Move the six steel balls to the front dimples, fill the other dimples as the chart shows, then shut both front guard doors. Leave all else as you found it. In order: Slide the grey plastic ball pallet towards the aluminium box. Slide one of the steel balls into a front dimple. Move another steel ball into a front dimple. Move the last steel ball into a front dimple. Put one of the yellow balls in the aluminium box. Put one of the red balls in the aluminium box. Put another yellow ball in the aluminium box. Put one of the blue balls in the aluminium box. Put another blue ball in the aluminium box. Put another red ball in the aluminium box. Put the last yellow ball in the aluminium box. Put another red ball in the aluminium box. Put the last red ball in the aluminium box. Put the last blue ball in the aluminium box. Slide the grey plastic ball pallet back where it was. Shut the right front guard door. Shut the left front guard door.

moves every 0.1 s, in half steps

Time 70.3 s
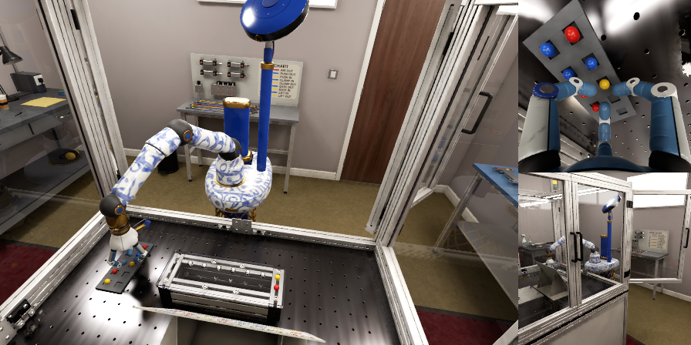C531 R390698413501600500536500407027t500478633i518511633m482511632e431597471

R500506500
hold
hold
hold
R500508500
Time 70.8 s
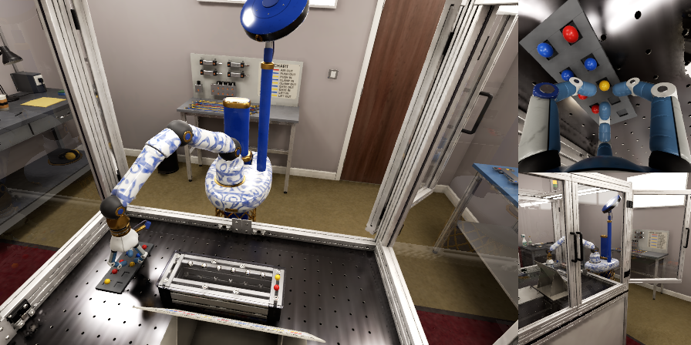C531 R390699412500600500535500407027t500478633i518511633m482511632e431597471

R499518498
R499524498
R499526498
R500520500
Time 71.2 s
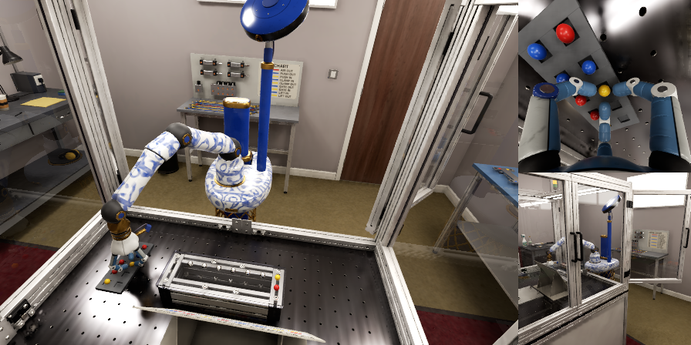C531 R390703412500600500535500407027t500478633i518511633m482511632e430600470

R500512500
hold
hold
Rt500503500i498499500m502499500
Rt500505500i496497500m504498500
